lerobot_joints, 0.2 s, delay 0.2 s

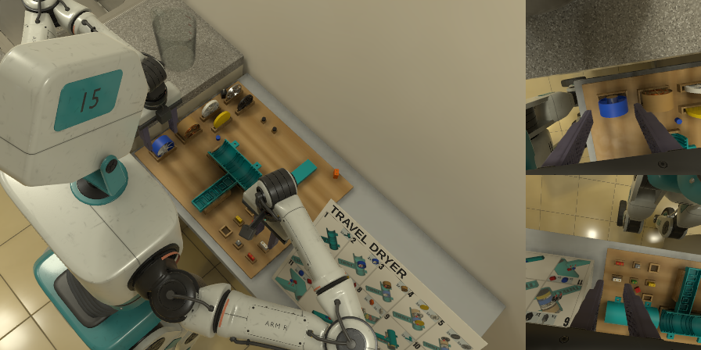R joints 107 63 -90 136 -74 95 -105, 304 -224 157, 0 0 -100, 1 100 0, 34. L joints 100 52 -99 135 94 -85 -9, 314 181 91, 0 0 -100, 100 -2 0, 72. Torso joints 363. Base. Camera -56 -466 1279, 37 29 -89, 72 -69 7
{"right_j1.pos": 106.7, "right_j2.pos": 62.6, "right_j3.pos": -89.6, "right_j4.pos": 136.2, "right_j5.pos": -73.9, "right_j6.pos": 94.7, "right_j7.pos": -105.3, "right_grip.pos": 27, "left_j1.pos": 100.5, "left_j2.pos": 52.4, "left_j3.pos": -98.5, "left_j4.pos": 134.9, "left_j5.pos": 94.4, "left_j6.pos": -85.2, "left_j7.pos": -9.2, "left_grip.pos": 56, "t1.pos": 363.3, "forward.pos": 0.0, "left.pos": 0.0, "turn_left.pos": 0.0}

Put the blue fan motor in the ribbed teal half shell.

{"right_j1.pos": 106.8, "right_j2.pos": 62.5, "right_j3.pos": -89.5, "right_j4.pos": 136.0, "right_j5.pos": -73.6, "right_j6.pos": 94.8, "right_j7.pos": -105.3, "right_grip.pos": 27, "left_j1.pos": 97.8, "left_j2.pos": 52.0, "left_j3.pos": -102.8, "left_j4.pos": 134.8, "left_j5.pos": 88.8, "left_j6.pos": -81.8, "left_j7.pos": -8.7, "left_grip.pos": 56, "t1.pos": 362.2, "forward.pos": 0.0, "left.pos": 0.0, "turn_left.pos": 0.0}
